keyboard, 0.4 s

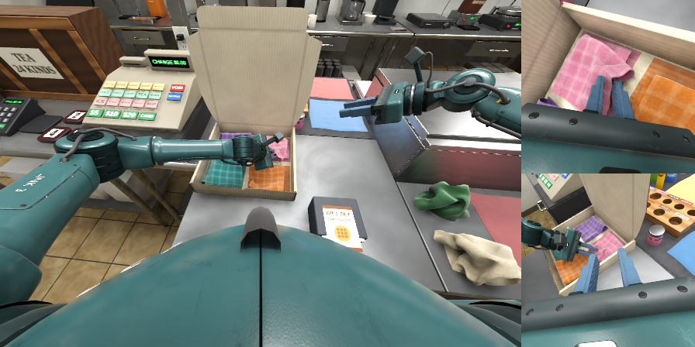R 233 263 424, -73 48 49, 55 0 83, 30. L 43 467 455, 43 69 58, 23 53 -81, 14. Base. Head 0 52. Camera 497, 0 79 62, 100 0 0

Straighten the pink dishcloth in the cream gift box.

L> d2 f2 w2
